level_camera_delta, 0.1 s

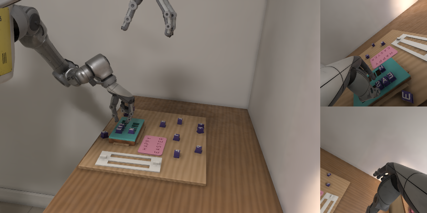R -24 110 931, 0 100 0, 96 0 -27, 104, tips 9 -10 133, 25 112 135, 7 113 135, -11 113 131. L -108 518 1282, 0 100 0, -99 0 14, 13, tips 15 -30 134, 17 -72 135, 7 -47 73, -11 -45 65. Base. Camera 1431, 3 33 94, 100 -9 0

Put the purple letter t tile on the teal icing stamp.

R500500500500500500500 L500484505500508500501t500500500i500499500m499501504r500501504
